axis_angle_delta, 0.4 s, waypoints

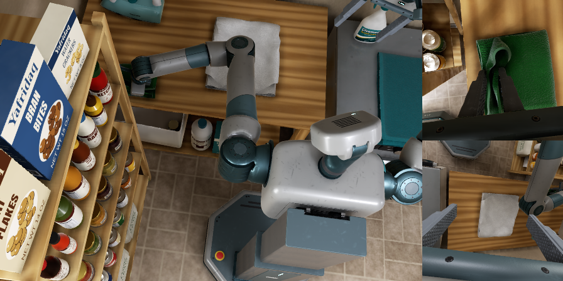R 439 -44 1455, 0 31 -95, 0 95 31, 128. L 447 655 896, 17 26 -95, 98 7 19, 23. Camera -327 325 2403, 37 0 -93, 12 -99 5

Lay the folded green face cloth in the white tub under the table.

right position: 0.0 0.0 0.0
left position: -2.6 -0.4 1.5; rotation: -0.08 1.00 0.00 9.0; gripper: 3.0
